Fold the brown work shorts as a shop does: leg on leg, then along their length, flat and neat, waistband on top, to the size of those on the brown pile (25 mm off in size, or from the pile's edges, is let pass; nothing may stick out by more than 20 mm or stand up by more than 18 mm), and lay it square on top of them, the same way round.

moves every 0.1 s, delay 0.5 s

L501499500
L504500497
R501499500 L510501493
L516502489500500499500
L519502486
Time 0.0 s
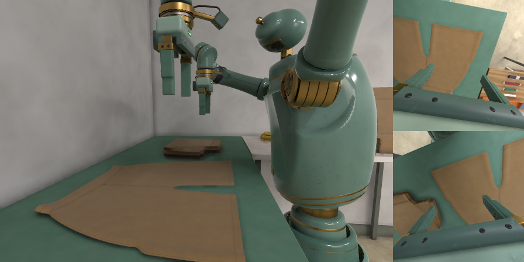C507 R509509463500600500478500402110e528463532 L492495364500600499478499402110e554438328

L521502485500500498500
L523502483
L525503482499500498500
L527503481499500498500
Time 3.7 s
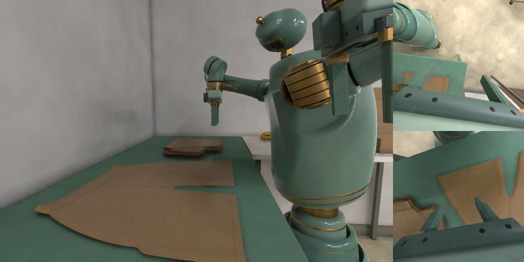C507 R522523471500600499482499402074e531473544 L550503318513599497478500402110e615460327

R507530509
R506528508500500500497
R505524506
R503520505
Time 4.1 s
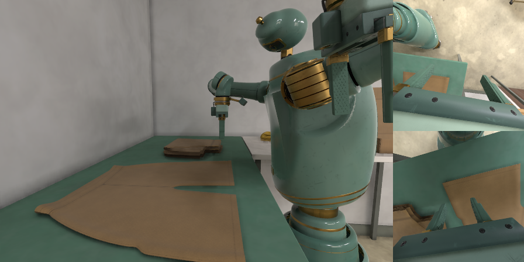C507 R529537477500600499486500401056e534482550 L550503318513599497478500402110e615460327

R501512503
hold
hold
hold
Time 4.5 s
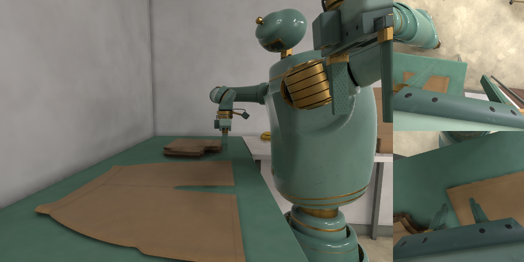C507 R532550481500600500486500401050e536489553 L550503318513599497478500402110e615460327

hold
hold
L499500500
L496502499500499500500
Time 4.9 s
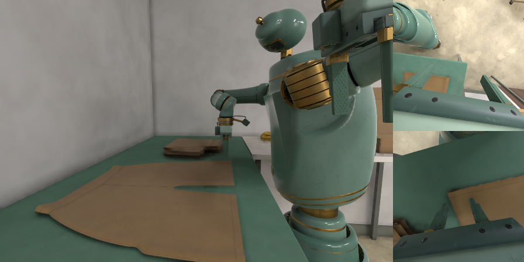C507 R532555482500600500486500401050e536491554 L550503318513599497478500402110e615460327

L491505498500499501500
L485507497501499501500e488508488
L479510497501498502500e483511484
L474513498501498502500e479513482
L469515498501498503500e475514480
L463517500501497503500e469516479
L458519502501497503500e464518479
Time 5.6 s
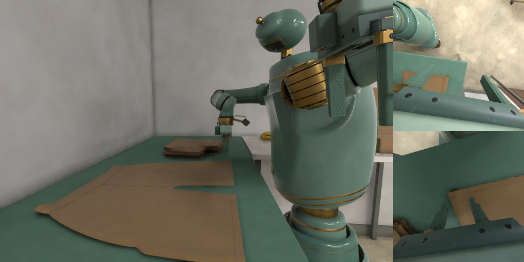C507 R532555482500600500486500401050e536491554 L547505317512599497479500402110e611462324

L453521506500497504500e459520481
L448522510500496504500e454522482
L444523516501496504500e449523485
L440524522500497505500e445524489
